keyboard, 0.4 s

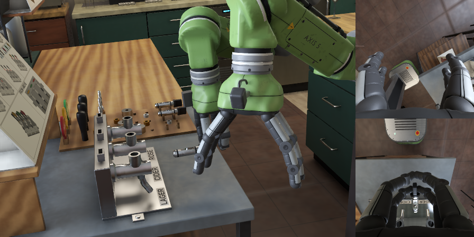R 48 418 851, 7 100 1, 18 0 -98, 0, tips 18 -4 145, 18 5 145, -18 9 146, -18 -10 146. L 84 333 587, -8 98 -18, -92 0 39, 126, tips 18 74 147, 18 -74 147, -18 -74 147, -18 74 147. Base. Camera 501, -3 38 92, 100 7 0

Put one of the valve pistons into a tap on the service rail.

R> a26 r1 s47
